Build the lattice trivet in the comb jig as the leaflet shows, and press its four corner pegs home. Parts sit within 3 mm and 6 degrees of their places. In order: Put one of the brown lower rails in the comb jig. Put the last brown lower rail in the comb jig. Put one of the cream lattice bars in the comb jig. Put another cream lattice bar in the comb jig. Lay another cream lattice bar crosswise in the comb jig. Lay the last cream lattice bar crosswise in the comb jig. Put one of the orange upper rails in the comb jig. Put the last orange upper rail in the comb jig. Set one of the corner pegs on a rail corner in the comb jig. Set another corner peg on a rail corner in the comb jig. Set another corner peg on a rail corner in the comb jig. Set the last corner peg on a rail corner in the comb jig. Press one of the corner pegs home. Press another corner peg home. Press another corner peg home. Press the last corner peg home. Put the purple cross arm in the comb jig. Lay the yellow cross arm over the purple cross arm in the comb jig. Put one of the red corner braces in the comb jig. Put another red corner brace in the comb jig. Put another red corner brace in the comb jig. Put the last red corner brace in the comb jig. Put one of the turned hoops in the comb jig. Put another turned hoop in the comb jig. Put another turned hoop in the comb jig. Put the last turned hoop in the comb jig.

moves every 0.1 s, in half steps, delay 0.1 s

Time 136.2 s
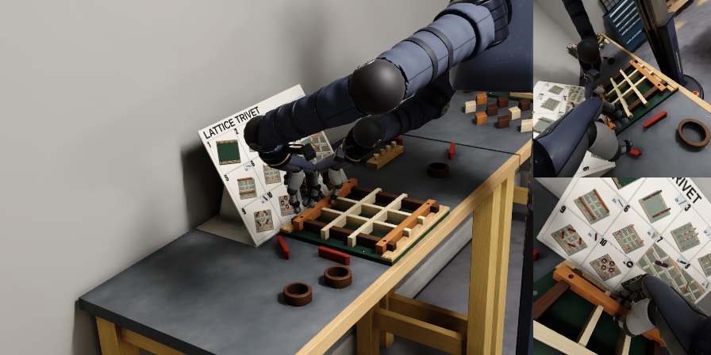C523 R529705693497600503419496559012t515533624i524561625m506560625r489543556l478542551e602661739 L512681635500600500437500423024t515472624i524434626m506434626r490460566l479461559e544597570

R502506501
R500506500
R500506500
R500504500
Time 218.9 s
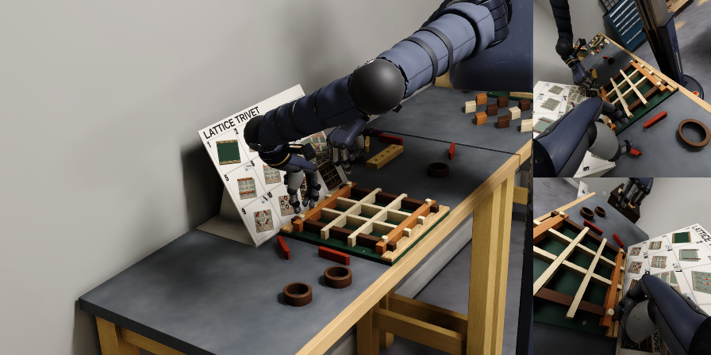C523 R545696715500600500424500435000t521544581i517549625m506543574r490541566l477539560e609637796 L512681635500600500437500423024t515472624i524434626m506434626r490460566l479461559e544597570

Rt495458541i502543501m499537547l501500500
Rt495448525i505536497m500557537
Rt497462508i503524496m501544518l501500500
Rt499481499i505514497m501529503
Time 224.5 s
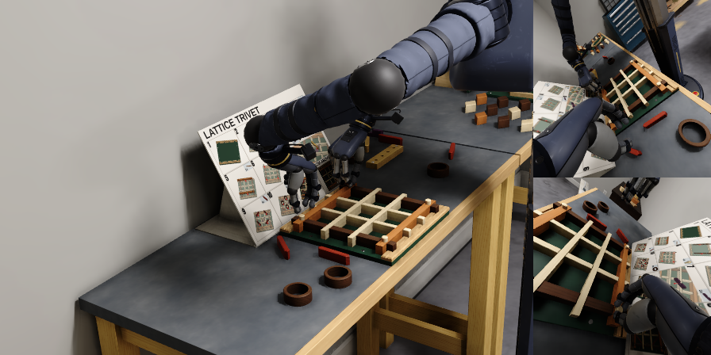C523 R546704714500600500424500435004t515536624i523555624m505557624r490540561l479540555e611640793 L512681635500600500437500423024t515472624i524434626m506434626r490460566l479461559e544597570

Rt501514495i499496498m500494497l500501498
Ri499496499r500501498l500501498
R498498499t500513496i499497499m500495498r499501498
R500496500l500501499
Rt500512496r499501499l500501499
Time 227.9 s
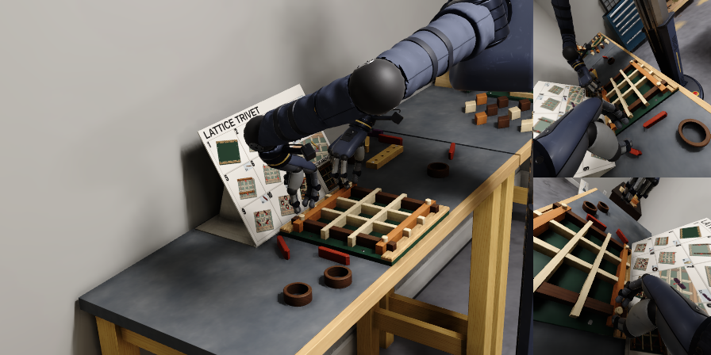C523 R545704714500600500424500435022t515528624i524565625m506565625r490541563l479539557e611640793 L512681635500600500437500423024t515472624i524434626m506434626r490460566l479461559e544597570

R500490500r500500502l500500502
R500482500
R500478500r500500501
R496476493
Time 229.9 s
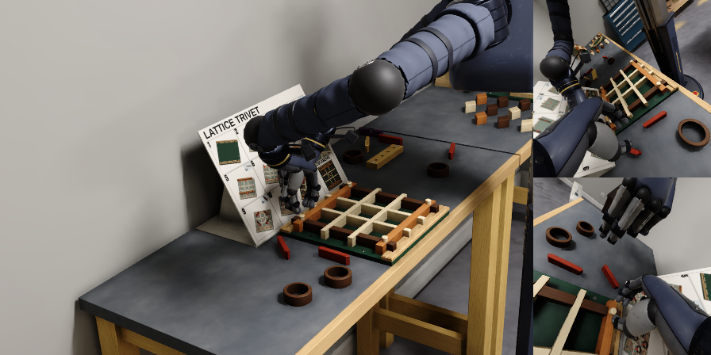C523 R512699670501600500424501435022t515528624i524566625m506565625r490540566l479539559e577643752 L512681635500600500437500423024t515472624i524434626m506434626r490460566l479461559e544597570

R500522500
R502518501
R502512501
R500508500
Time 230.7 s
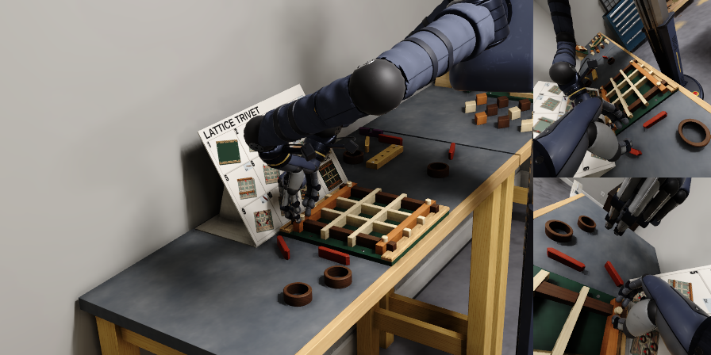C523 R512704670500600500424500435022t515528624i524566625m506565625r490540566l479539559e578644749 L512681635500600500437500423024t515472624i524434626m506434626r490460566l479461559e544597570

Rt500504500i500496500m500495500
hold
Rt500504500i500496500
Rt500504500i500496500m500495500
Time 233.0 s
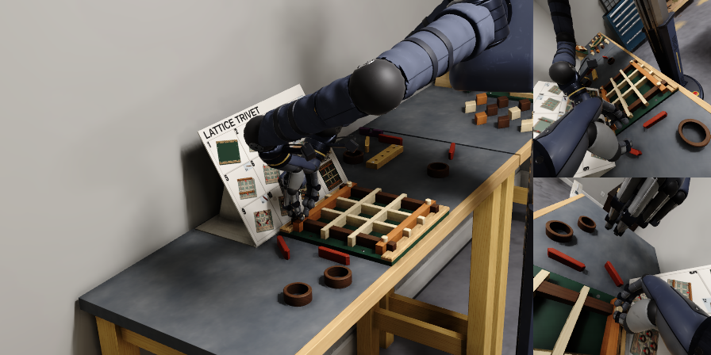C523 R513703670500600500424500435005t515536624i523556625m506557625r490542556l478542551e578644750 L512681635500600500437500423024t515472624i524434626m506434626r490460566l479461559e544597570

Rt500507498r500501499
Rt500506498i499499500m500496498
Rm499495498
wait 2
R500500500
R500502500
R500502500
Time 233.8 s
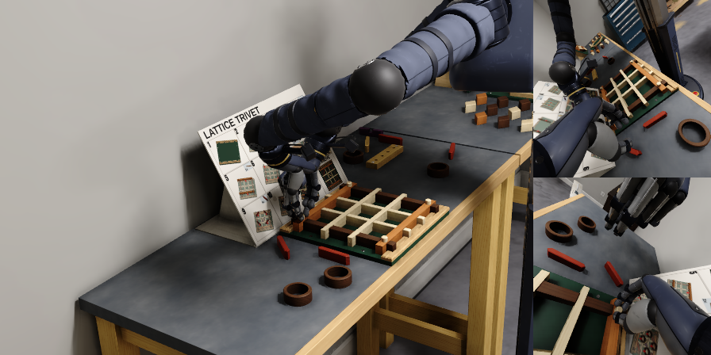C523 R512703670500600500424500435006t515535624i523557625m506557625r490543556l478542551e578644750 L512681635500600500437500423024t515472624i524434626m506434626r490460566l479461559e544597570

R500502500
Rt500504499i500500499m500497499r500500501l501499501
Rr500500502l501499502
hold
Rt500506498i500499500m500497498
Rt500505499
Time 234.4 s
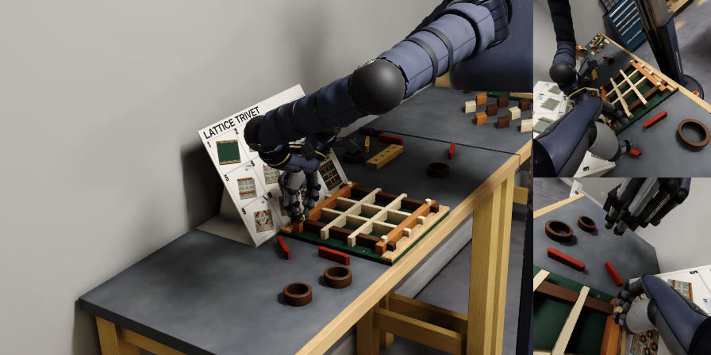C523 R512704670500600500424500435007t515535624i523557624m506557626r490542557l479541552e578644750 L512681635500600500437500423024t515472624i524434626m506434626r490460566l479461559e544597570

Rt500501500i500499500m500499500
Rt500499500i500501500m500501500r500500499l500500499
Rt500497500i500503500m500502500
Rt500496500i500504500m500504500
Rt500495500i500505500m500506500r500500501l500500501
Rt500494500i500505500m500507500l500499504
Rt500494500i500504501r500498506l500499503
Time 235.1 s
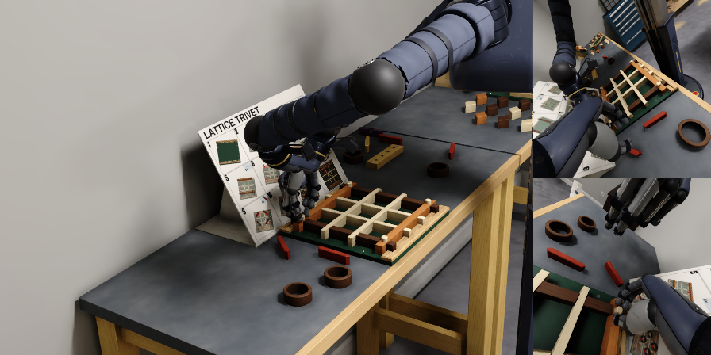C523 R512704670500600500424500435014t515532624i523561625m506561625r490542557l478541552e578644749 L512681635500600500437500423024t515472624i524434626m506434626r490460566l479461559e544597570

Rt500495500
Rt500496500m501501500r500500504l501498503
Rt500499500i501502500r500500503
R500496500t500502500l501499503
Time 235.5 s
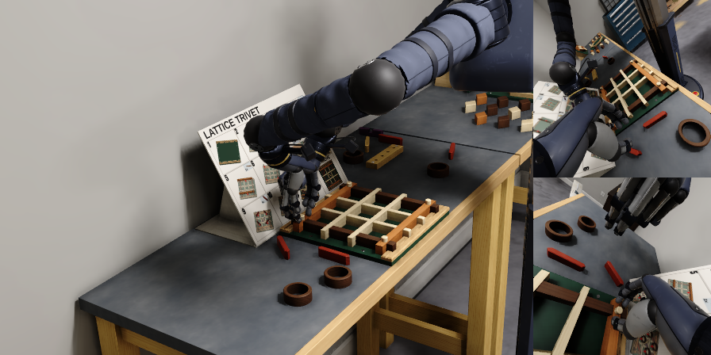C523 R512704670500600500424500435024t515526624i523564625m506566625r490541563l478540555e578644749 L512681635500600500437500423024t515472624i524434626m506434626r490460566l479461559e544597570

R500490500r500500502
R500482500r500500502l500500501
R502476501l500500501
R507476496e494492509
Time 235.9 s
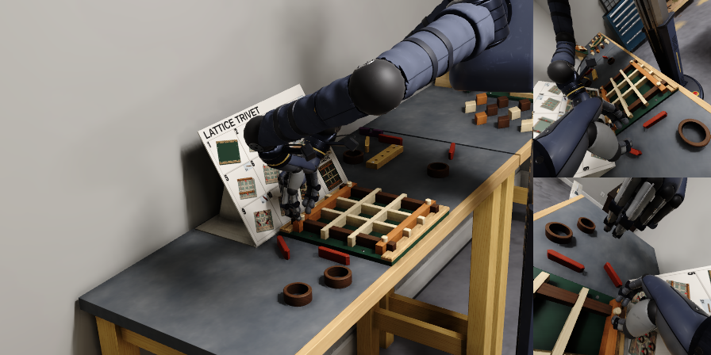C523 R512702670500600500424500435023t515527624i524566625m507566625r490541565l479539558e578644750 L512681635500600500437500423024t515472624i524434626m506434626r490460566l479461559e544597570

R516478488500498500500
R534486474500496500500
R552492460500494500500
R563496453500492500500
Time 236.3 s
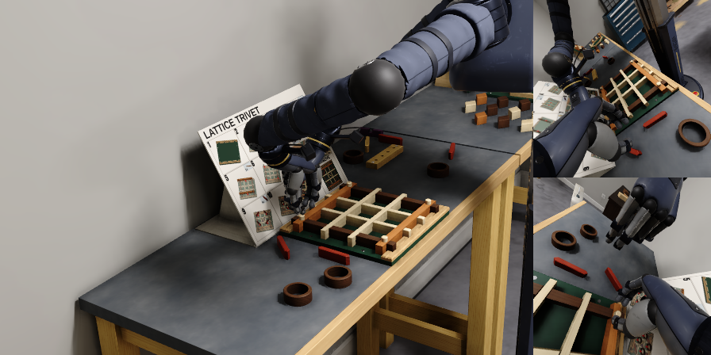C523 R516697667500600500425500434023t515528624i524566625m507566625r490541566l479539559e578644751 L512681635500600500437500423024t515472624i524434626m506434626r490460566l479461559e544597570

R565500451500492500500
R565500451500492500500
R566498449500492500500
R566498449500492500500e513512475
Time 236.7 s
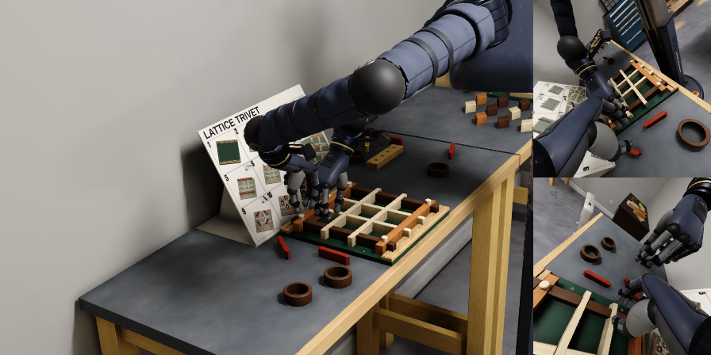C523 R531697657500600500429500430023t515528624i524566625m507566625r490541566l479539559e582648747 L512681635500600500437500423024t515472624i524434626m506434626r490460566l479461559e544597570

R566500449500494500500e511512474
R566500449500494500500
R565500451501492498500
R560500456501492498500
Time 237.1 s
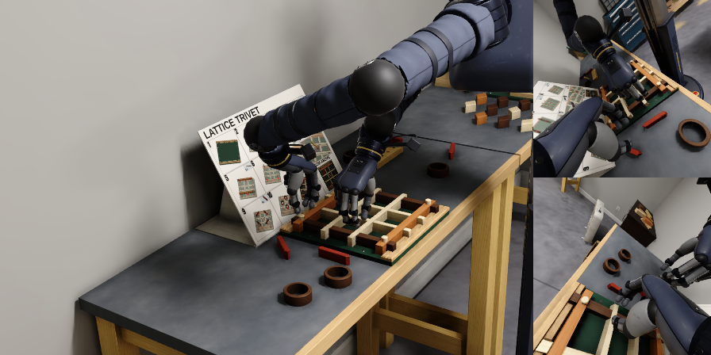C523 R545697645499600500432500426023t515528624i524566625m507566625r490541566l479539559e585651741 L512681635500600500437500423024t515472624i524434626m506434626r490460566l479461559e544597570

R552506462500494500500
R532514475
R513520491500498500500
R505522497
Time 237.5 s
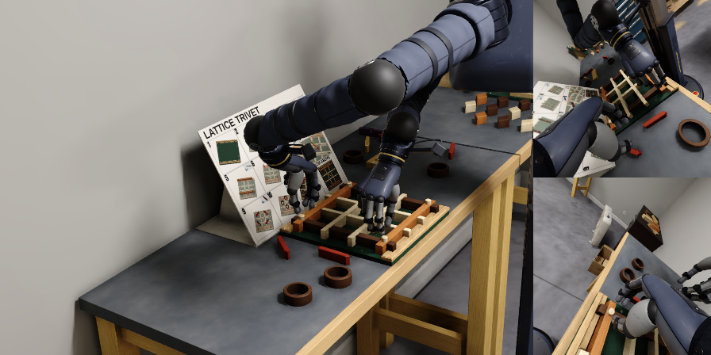C523 R556698637500600500436500424023t515528624i524566625m507566625r490541566l479539559e588654735 L512681635500600500437500423024t515472624i524434626m506434626r490460566l479461559e544597570

R502522501
R499518502
R499512502
R500506500
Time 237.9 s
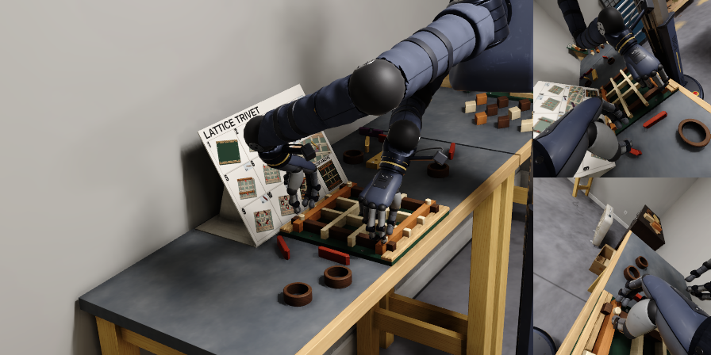C523 R557703637500600500436500423023t515528624i524566625m507566625r490541566l479539559e590655735 L512681635500600500437500423024t515472624i524434626m506434626r490460566l479461559e544597570

R500504500
hold
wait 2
Rt500504500i500496500m500495500
hold
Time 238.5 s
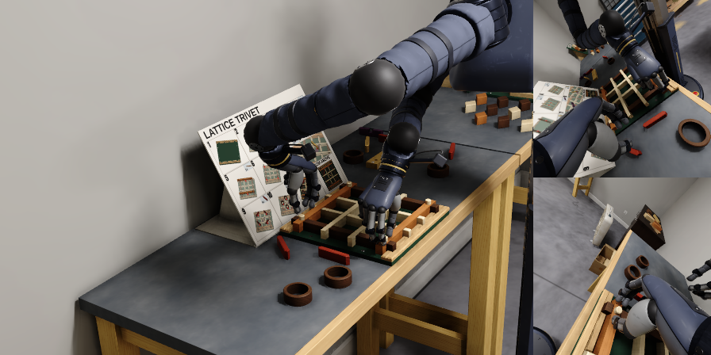C523 R557704637500600500436500423023t515528624i524566625m507566625r490541566l479539559e590655735 L512681635500600500437500423024t515472624i524434626m506434626r490460566l479461559e544597570

Ri500495500m500495500
Rt500504500i500495500m500495500
Ri500495500
Rt500504500
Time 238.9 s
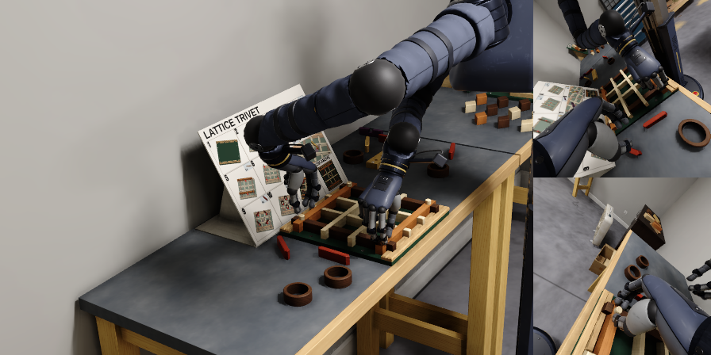C523 R557704637500600500436500423013t515532624i524560625m507559625r490541566l479539559e590655735 L512681635500600500437500423024t515472624i524434626m506434626r490460566l479461559e544597570

Rt500504500
Rt501508498i499496499m499496498r500500499
Rt502516494i498493497m499492496r500500497l500501498
Rt501514495l501500497
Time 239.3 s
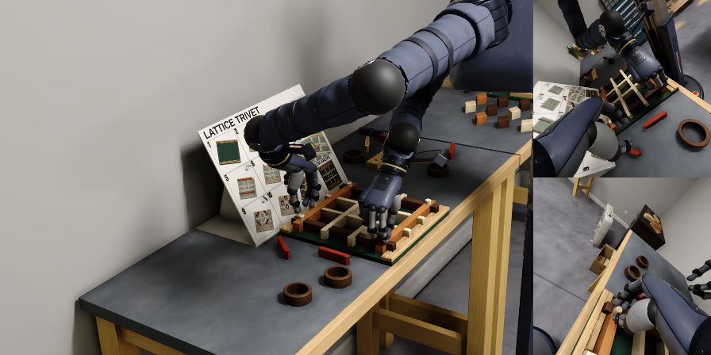C523 R557704637500600500436500423007t515535624i524557625m506557625r490541566l479539559e590655735 L512681635500600500437500423024t515472624i524434626m506434626r490460566l479461559e544597570

Ri499494498r500500497l501501497
R500498500t501513496m500493498r500500497l501501497
R500496500t501515495i499493498m500492497r500500497
Rt501514495r500500497l500500498
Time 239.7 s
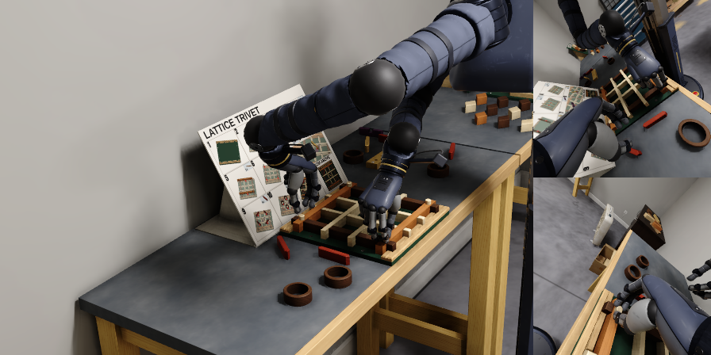C523 R557704637500600500436500423005t515536624i524555625m506556625r490541562l479540555e590655735 L512681635500600500437500423024t515472624i524434626m506434626r490460566l479461559e544597570

R500496500t500513496i498495498m500493497r500500497l500500498
R501496498t500511497i499496499m499494498l500500498
Rt500509497i499497499m499495498r500501497l500501498
Rt500508497m499496498
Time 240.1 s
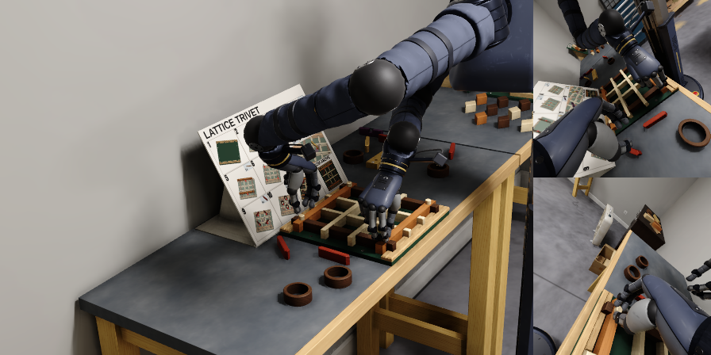C523 R557703637500600500436500423005t515535624i524555625m506556625r490541559l479540553e590655735 L512681635500600500437500423024t515472624i524434626m506434626r490460566l479461559e544597570

R500498500t500506498i499498499m500497498
Rt500505499i500499500m500498499r499501499l500501500
Rr499501500
Rt500508498i500498499m500497499
R500502500t500507498r500501500
R500504500m500496499
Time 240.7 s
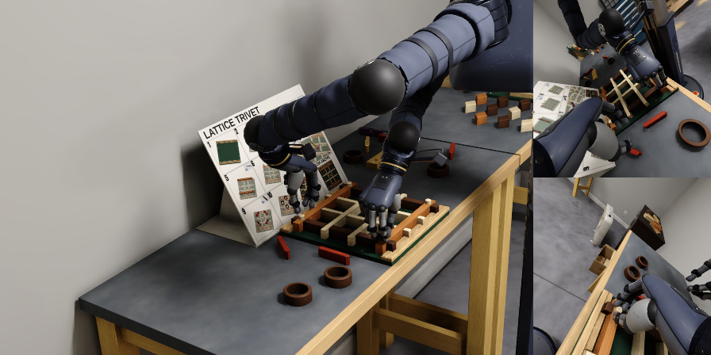C523 R557703637500600500436500423006t515535624i524555625m506556625r490542557l478542552e590655735 L512681635500600500437500423024t515472624i524434626m506434626r490460566l479461559e544597570

R500504500t499505499i499498500
Rr500499501l500499501
R500502500m500497499r500499502
Rt499504499i500499500m500498499l500499502
Rt499503499r500500502l501499502
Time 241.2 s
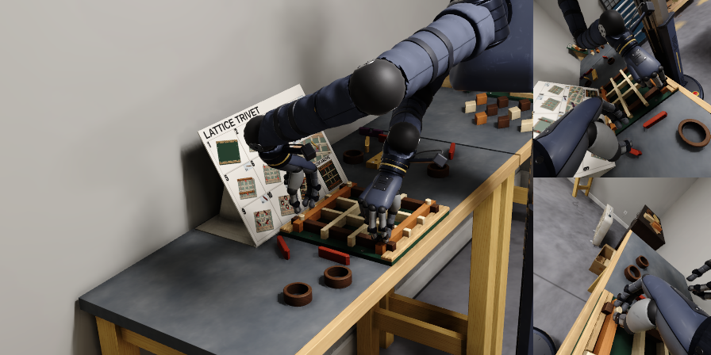C523 R557704637500600500436500423006t515534625i523555625m506555626r490542558l478541553e590655734 L512681635500600500437500423024t515472624i524434626m506434626r490460566l479461559e544597570

Rr500499502l501499503
Rt500502500i500500499m500499500l500500501
Rt500501500i499500500r500500499l500501499
Rt500499500i500501500m500501500l500500498
Rt500498500i500502501m500502500l500500499
Rt500496500i500504500m500504500
Rt500495500i500506500m500506500
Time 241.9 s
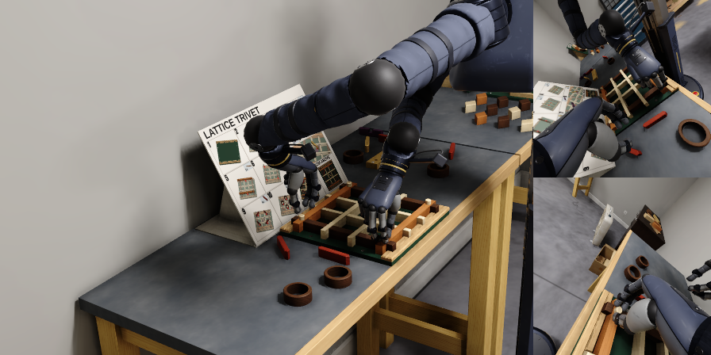C523 R557704637500600500436500423008t515533625i523556626m506557626r490541559l478540553e590655734 L512681635500600500437500423024t515472624i524434626m506434626r490460566l479461559e544597570

Rt500492500i500509500m500509500r500500502l500500502
Rt500492500m500507500r500499505l501498503
Rt500492500i500504500l501498503
Rr500499504l501499503
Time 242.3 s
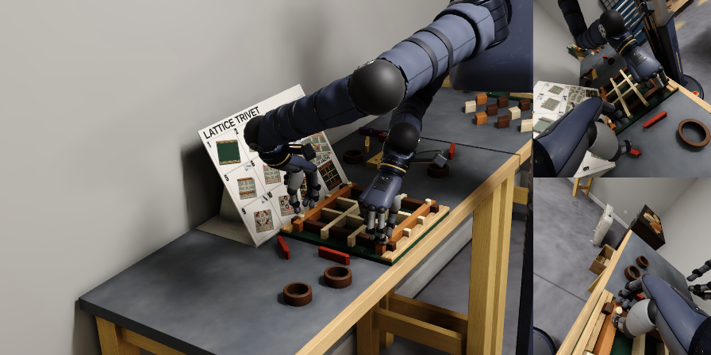C523 R557704637500600500436500423022t515527624i523565626m506565625r490541561l478540555e590655734 L512681635500600500437500423024t515472624i524434626m506434626r490460566l479461559e544597570

Rr500500502
R500496500m501501500r500500502
R502490501t500503500i500499500m500499500l500501502
R500480500t501510499i500496499m500496499r500500499l500501500
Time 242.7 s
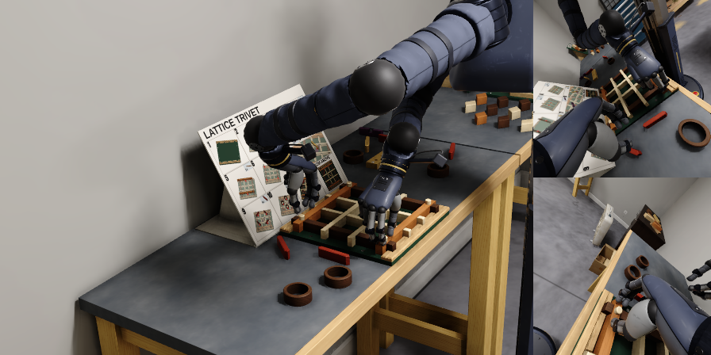C523 R557704637500600500436500423028t515523624i523566626m506566625r490540565l479539558e590655734 L512681635500600500437500423024t515472624i524434626m506434626r490460566l479461559e544597570

R501476502t501516497i499493498m500493498r500500497l500501498e490492506
R506476508t500502500i500500499m500500499r500500501l500500501
R514478518i500503501m500503501r500500502
R526484534r500500502l500500502
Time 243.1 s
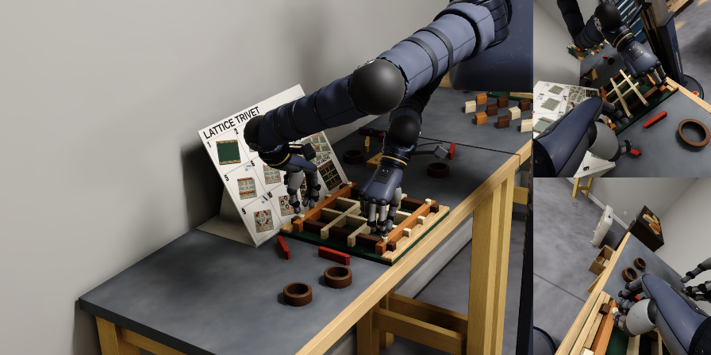C523 R557699638500600500436500423011t516534623i523561624m506561624r490540564l479539558e589654736 L512681635500600500437500423024t515472624i524434626m506434626r490460566l479461559e544597570

R538492550
R545498562m500501500
R549498565
R549500565e529502568
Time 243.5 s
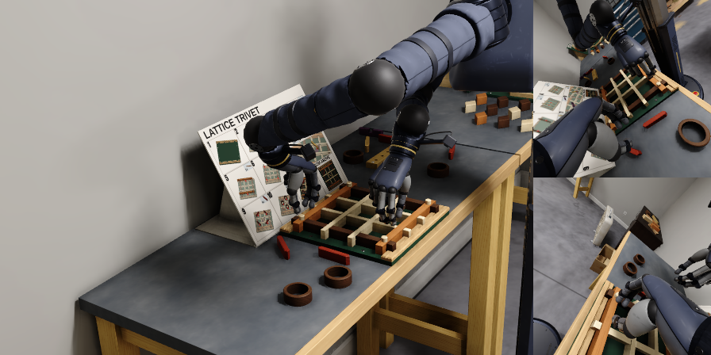C523 R565697648500600500436500423022t515528624i523565626m506565625r490540566l479539560e593656746 L512681635500600500437500423024t515472624i524434626m506434626r490460566l479461559e544597570

R549502565e531498569
R549500565e535496568
R551500566e540494567
R551500566e544492568
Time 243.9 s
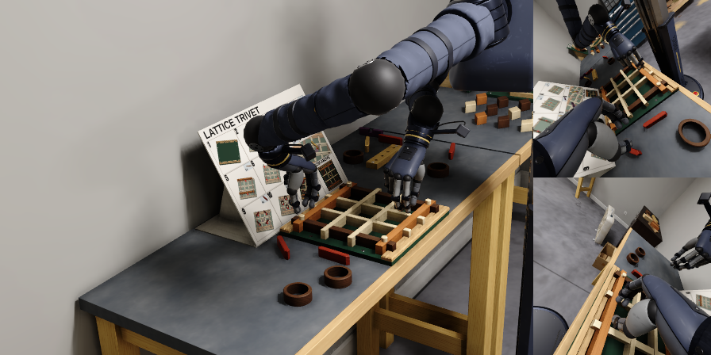C523 R576696663500600500436500423022t515528624i523565626m506566625r490540566l479539560e601656762 L512681635500600500437500423024t515472624i524434626m506434626r490460566l479461559e544597570

R549500563e545488564
R546504560e544484560
R538508550e540484552
R523514531e527490532
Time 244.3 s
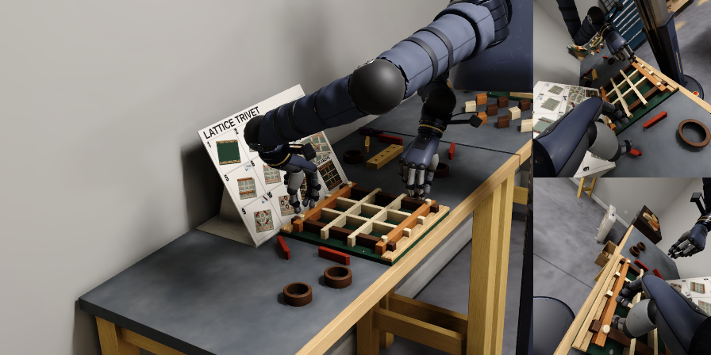C523 R586697677500600500436500423022t515528624i523565626m506566625r490540566l479539560e611653776 L512681635500600500437500423024t515472624i524434626m506434626r490460566l479461559e544597570

R511520513e517496515
R503524503e509500505
R500522500
R500516500
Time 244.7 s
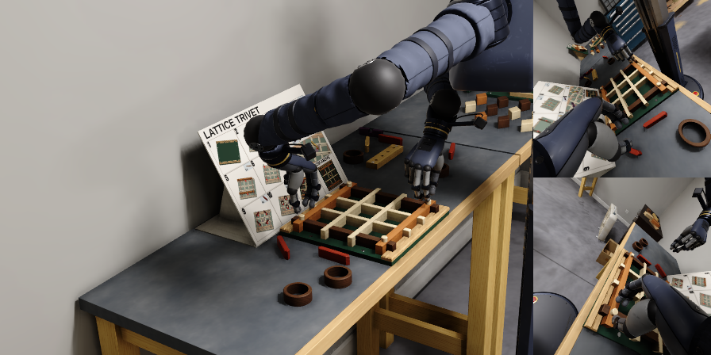C523 R590700681500600500436500423022t515528624i523565626m506566625r490540566l479539560e615652781 L512681635500600500437500423024t515472624i524434626m506434626r490460566l479461559e544597570

R500510500
R500508500
hold
R500502500
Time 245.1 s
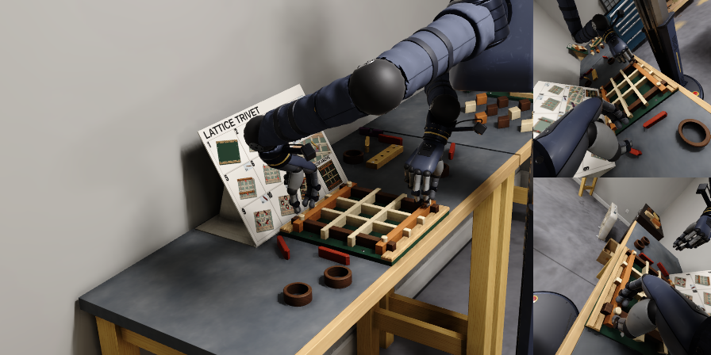C523 R590704681500600500436500423022t515528624i523565626m506566625r490540566l479539560e616652780 L512681635500600500437500423024t515472624i524434626m506434626r490460566l479461559e544597570

hold
hold
Rt500505500i501495500m500495500
hold
Ri500494500m500495500
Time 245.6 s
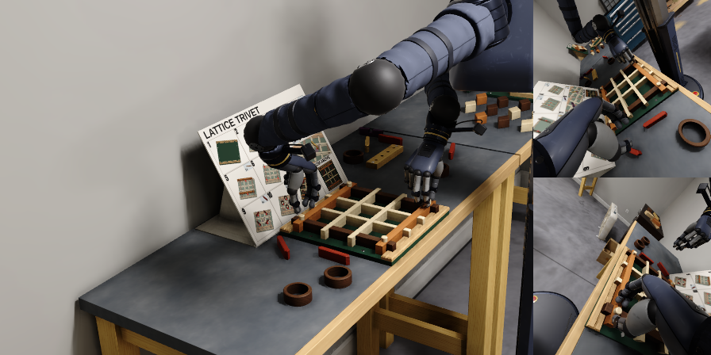C523 R590704681500600500436500423018t515530624i524563626m506564625r490540566l479539560e616652780 L512681635500600500437500423024t515472624i524434626m506434626r490460566l479461559e544597570

Rt500504500i500495500m500495500
Rt500504499i499497499m500498499
Rt501514495i499493497m500494497r500500498l500500498
Rt502519493i498492496m500493496r500500497
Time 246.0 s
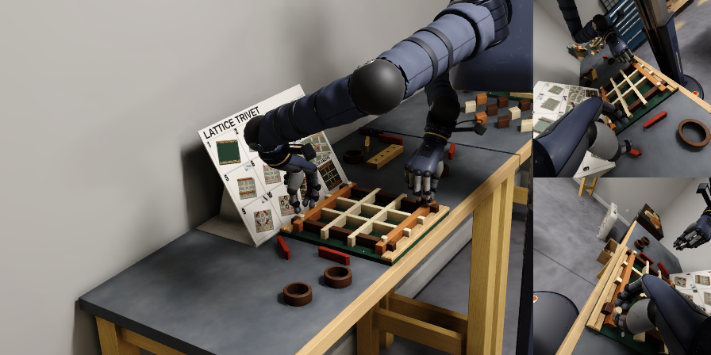C523 R590704681500600500436500423010t515533624i524557625m506558625r490540566l479539560e616652780 L512681635500600500437500423024t515472624i524434626m506434626r490460566l479461559e544597570

Rt502521491i498491496m499492496l501500497
R499500498t503522491i498490496m499492496r500500497
Rt503523491m499491496r500500497l501501498
Rt503524490i498488496m500490496l500500498
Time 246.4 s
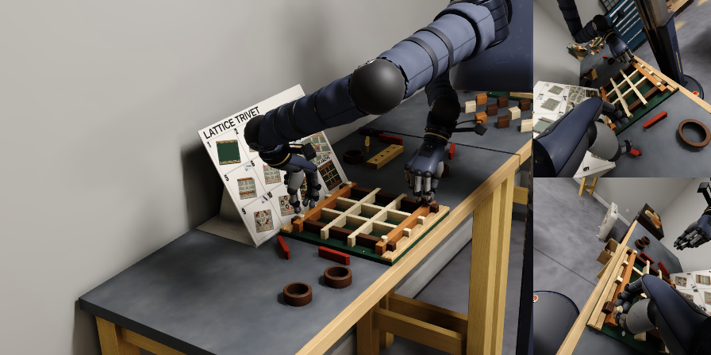C523 R590704682500600500436500423004t515537623i523556624m505556623r490540562l479539556e616652780 L512681635500600500437500423024t515472624i524434626m506434626r490460566l479461559e544597570

Rt503523491i498489496r500500497l500500498
Rt503521491i498490496m500491496l500500498
Rt502519493i498492497m500493497r500501497l500501498
Rt502516494i498493497m500494497r500501497l500501498
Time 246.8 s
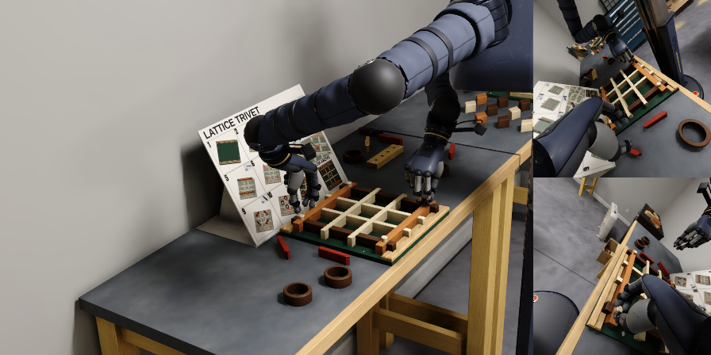C523 R590704682500600500436500423004t515536623i524555624m506556624r490540559l479540554e616652780 L512681635500600500437500423024t515472624i524434626m506434626r490460566l479461559e544597570

Rt502514495i499495498m500495498l500501498
R499498498t501513496m500496498r500501498
R499496498t501512496i499496498l500501499
R499496498t501511496r499501499l500501499
R499496498i499496499r499502499
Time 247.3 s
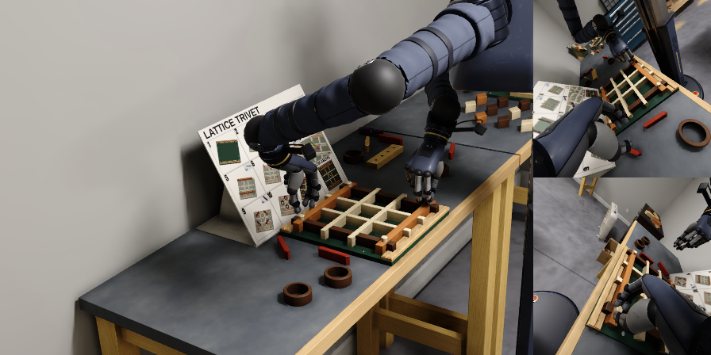C523 R590704681500600500436500423005t515536624i523555624m506556624r490542556l478542551e616652780 L512681635500600500437500423024t515472624i524434626m506434626r490460566l479461559e544597570

R499494498t501512496
Rt502515495i499494498m499495497
hold
Rt502516495i498493498m499494498
Rm500494498
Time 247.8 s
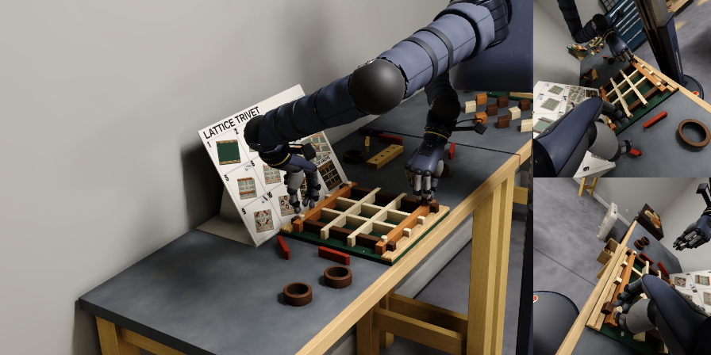C523 R590703681500600500436500423005t515536624i523555625m505556624r490543556l478542551e616652780 L512681635500600500437500423024t515472624i524434626m506434626r490460566l479461559e544597570

hold
Rt502514495i499494497
Rt501511496i500496498m500496498
R500500500t501509497m500497498
R500502500i499497499
R501504498
Rt501510497i499496499
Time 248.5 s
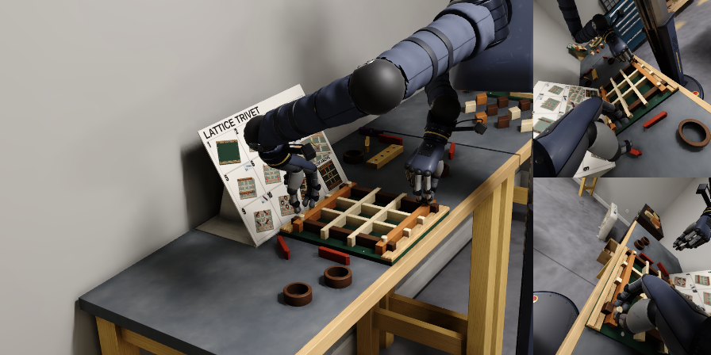C523 R590703681500600500436500423005t515535624i524555625m506557624r490543556l478542551e616652781 L512681635500600500437500423024t515472624i524434626m506434626r490460566l479461559e544597570

Rt501511496m500496498
R498500499t501512496i499495498
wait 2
Rt501508498i499497499m500497499
Rt500502500i500499500m500499500
Rt500499500i500501500m500501500
Rt500498500i500502500m500502500
Rt500497500i500504500m500504500
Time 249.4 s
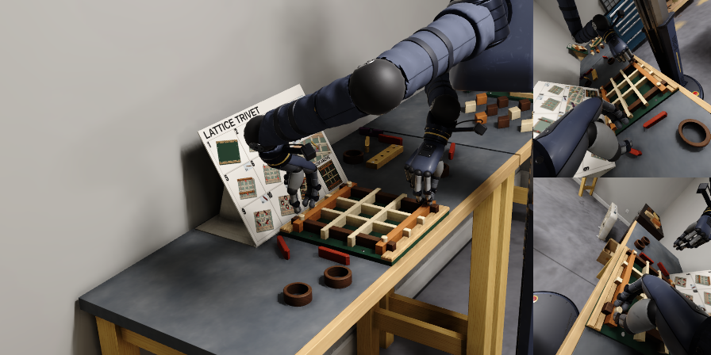C523 R590704681500600500436500423007t515534624i524555625m506557624r490543556l478542551e616652780 L512681635500600500437500423024t515472624i524434626m506434626r490460566l479461559e544597570

Rt500496499i500506500m500505500
Rt500494500i500509501m500507501r500499502l500500503
Rm500506501r500498506l500499504
Rt500498501r500498504l501498506
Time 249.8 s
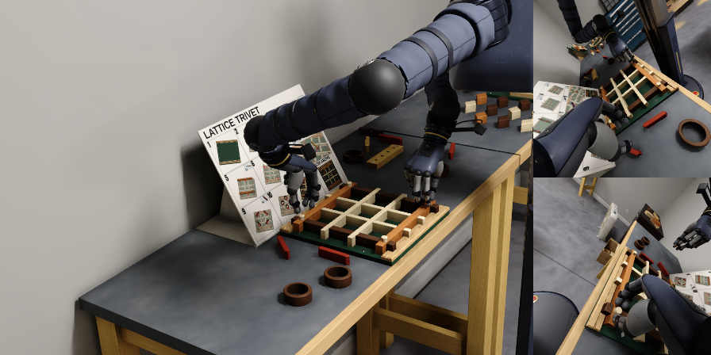C523 R590704681500600500436500423017t515529624i523562625m506562624r490543556l478542551e616652780 L512681635500600500437500423024t515472624i524434626m506434626r490460566l479461559e544597570

Ri500502500r500498506l500498503
Rm500501500r500499505l500499502
R500496500l500500502
R500490500
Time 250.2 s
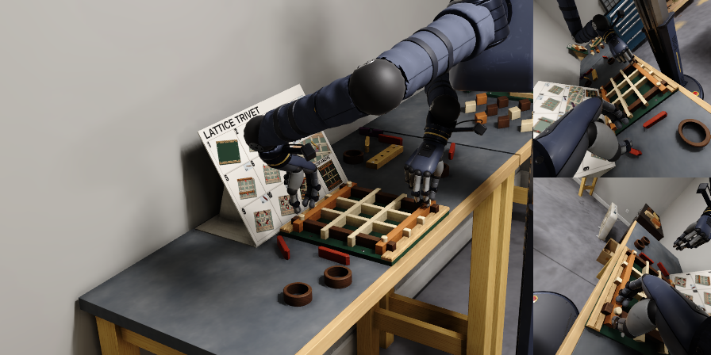C523 R590704681500600500436500423024t515527625i523566626m506566625r490540563l478540556e616652780 L512681635500600500437500423024t515472624i524434626m506434626r490460566l479461559e544597570

R500480500r500500501
R501472502r500500501l501500501
R500470508
R499474518l500499501
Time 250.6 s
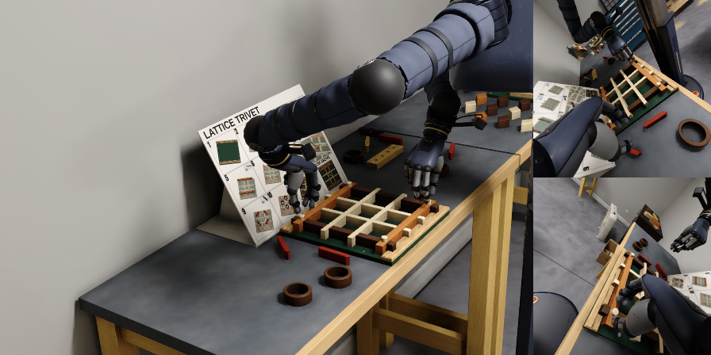C523 R590700681500600500436500423024t515527625i523567626m506567625r490540566l478540558e615652781 L512681635500600500437500423024t515472624i524434626m506434626r490460566l479461559e544597570

R496480538l500499501
R494488561501498502500e510458556
R494496577e518444569
R491500587501498502500e528434572
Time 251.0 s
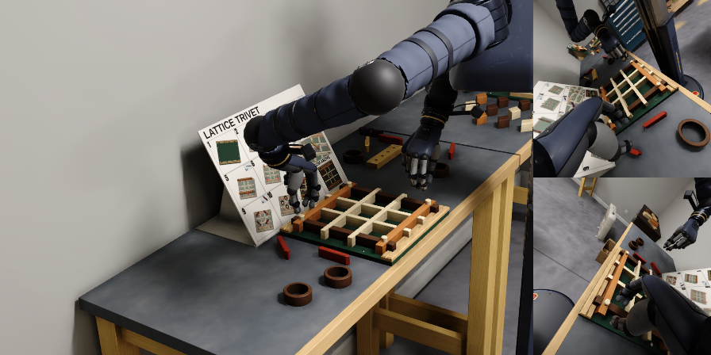C523 R589695690499600501437500423024t515527625i523567626m506567625r490540566l478539559e616646789 L512681635500600500437500423024t515472624i524434626m506434626r490460566l479461559e544597570

R492500589501498502500e533430569
R493500587501498502500e537428562
R495500586501498502500
R495502588501498502500
